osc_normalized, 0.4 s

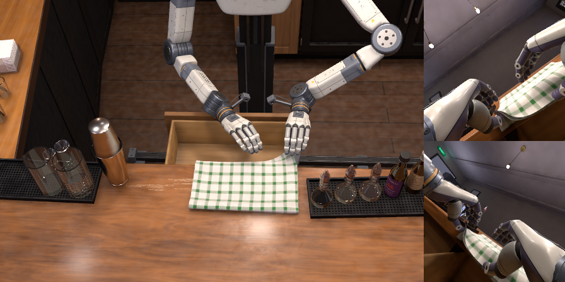R 605 11 1069, 69 47 -56, 46 31 83, 55, tips 15 12 124, 21 81 125, 4 82 125, -13 82 121, -27 85 109. L 619 121 1077, 82 -12 -56, -55 9 -83, 30, tips 15 -24 124, 21 -69 125, 4 -70 125, -12 -70 122, -27 -72 109. Base. Camera 1639 40 2453, -61 -10 -79, -7 100 -7

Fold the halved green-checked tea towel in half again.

[0.000, 0.000, 0.000, 0.000, 0.000, 0.000, -0.16, 0.000, 0.000, 0.000, 0.000, 0.000, 0.000, 0.000, 0.000, 0.000, 0.000, 0.000, 0.000, 0.000, 0.000, 0.000, -0.011, -0.016, 0.001, 0.000, 0.000, 0.000, 0.37, 0.000, 0.000, 0.000, 0.000, 0.000, 0.000, 0.000, 0.000, 0.000, 0.000, 0.000, 0.000, 0.000, 0.000, 0.000, 0.000, 0.000, 0.000]
